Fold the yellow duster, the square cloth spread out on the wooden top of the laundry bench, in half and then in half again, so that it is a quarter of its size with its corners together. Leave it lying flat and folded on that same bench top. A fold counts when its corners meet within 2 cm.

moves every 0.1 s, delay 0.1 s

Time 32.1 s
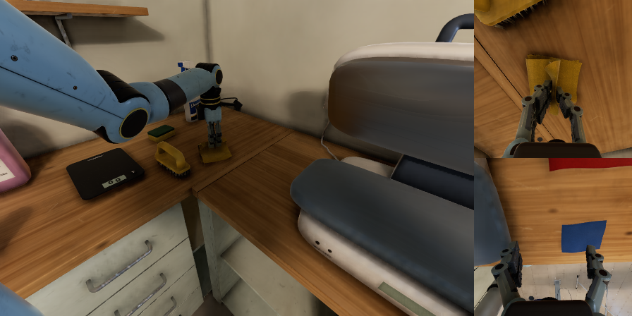C534 R647572234500600500572499431104e592542183 L480590402500600500467500594004e450530329

hold
hold
L500502502499499500500
L500504504
L500505506499500500500
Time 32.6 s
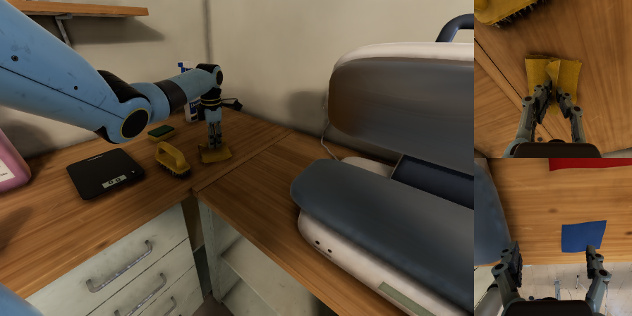C534 R647572234500600500572499431104e592542183 L480590403500600500467500594004e451529329

L499505506500500500540
L498503507500500500540
L497502508500500500540
L497501510501500500534
L496501511
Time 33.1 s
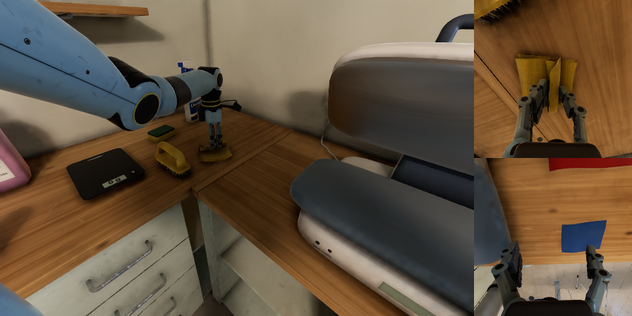C534 R647572234500600500572499431104e592542183 L480593406500600499466501594029e455525332

L495501513502500500500
L494501514504500499500
L494500515507500499500
L494500515509500499500
L495500513510500499500
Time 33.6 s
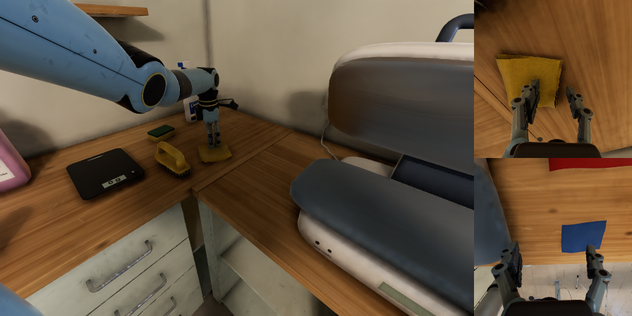C534 R647572234500600500572499431104e592542183 L477594413501600505467496594050e457519335

L495499511509500499500
L497494510505500499500
L498487507
L501477503497500500500
L504469497493500501500
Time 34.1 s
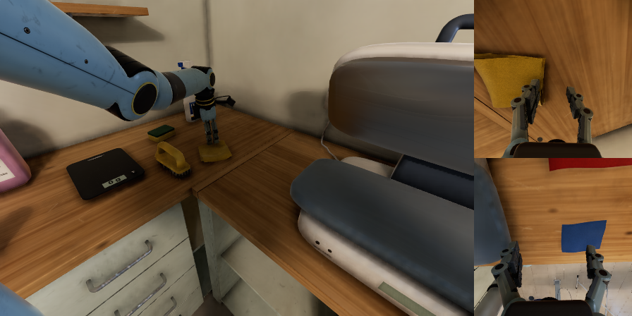C534 R647572234500600500572499431104e592542183 L475591419503599516466486593050e453522334

L511465489491500502500
L517466482492500502500
L518471481494500501500
L515478483495500501500
L511484488495500500500
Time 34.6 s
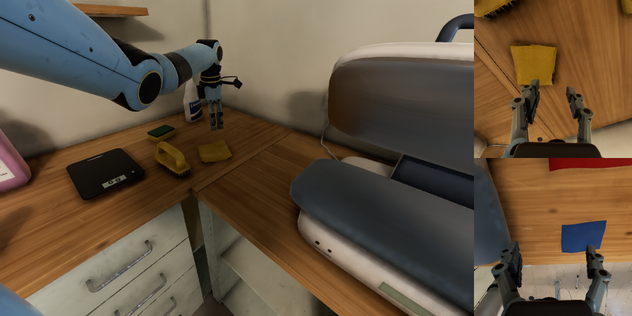C534 R647572234500600499572499431104e592542183 L481574414501600504467496594050e455519336

L508489492496500500500
L504494495
hold
hold
L500499500
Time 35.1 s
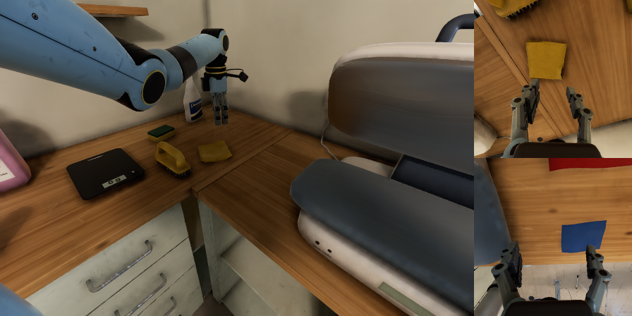C534 R647572234500600500572499431104e592542183 L485569410500600500467500594050e457518336

hold
hold
hold
hold
hold
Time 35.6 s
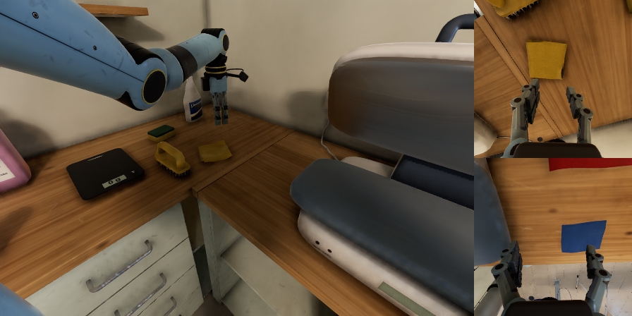C534 R647572234500600500572499431104e592542183 L485569410500600500467500594050e457518336

hold
hold
hold
hold
hold
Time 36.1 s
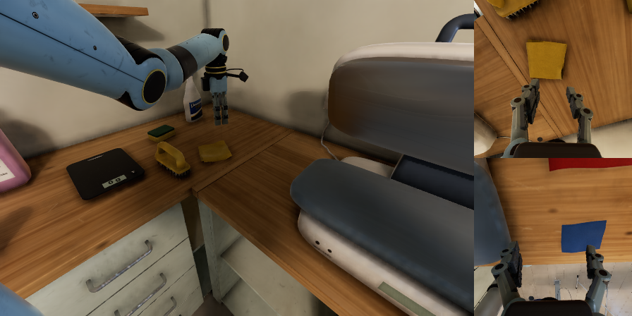C534 R647572234500600500572499431104e592542183 L485569410500600500467500594050e457518336

done
